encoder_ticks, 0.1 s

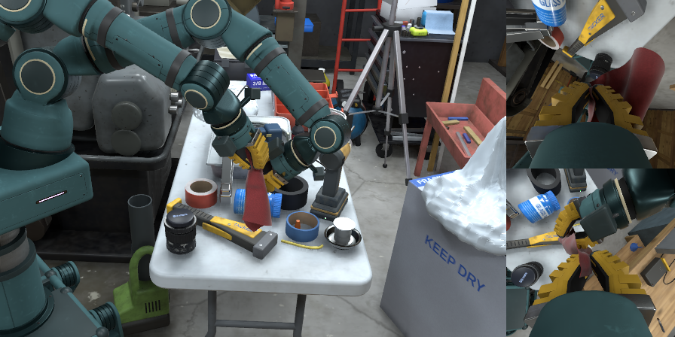R joints -73 74 -41 71 -124 -39 88, 480 391 275, 20 47 -86, 91 23 34, 0. L joints 44 50 18 73 -24 98 -144, 446 439 193, -62 -38 -69, 68 -69 -23, 0. Torso joints 105. Camera 1095 -239 772, -60 62 -51, 70 72 4
1220,2886,1585,2854,640,1599,3053,0,2545,2622,2258,2873,1773,3160,407,0,105

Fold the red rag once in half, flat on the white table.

1224,2886,1584,2856,653,1611,3064,0,2537,2621,2260,2863,1764,3146,405,0,105
